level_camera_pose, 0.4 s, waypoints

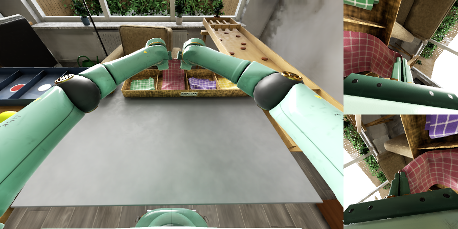R 62 304 623, -10 53 84, -15 83 -54, 2. L -37 303 620, 9 53 84, -15 -83 54, 2. Base. Head 0 52. Camera 1205, 0 78 62, 100 0 0
R516576406490553584485583446002 L491576405509553584485417554002 B500500500 E500500

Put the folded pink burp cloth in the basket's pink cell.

R516588387486577562490561421000 L490588386514577562488439579005
